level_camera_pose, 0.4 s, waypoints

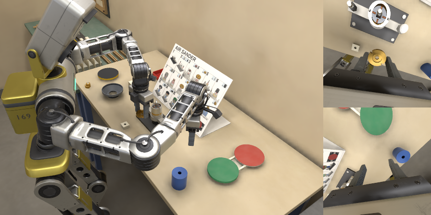R 119 772 811, 0 100 0, -13 0 -99, 64. L -83 799 989, 0 100 0, 65 0 -76, 49. Base. Camera 934, 0 62 79, 100 0 0
R530693453500600500487500401064 L479700497500600500565500424049 B500500500

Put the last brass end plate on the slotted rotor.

L493690514500600500589500454039
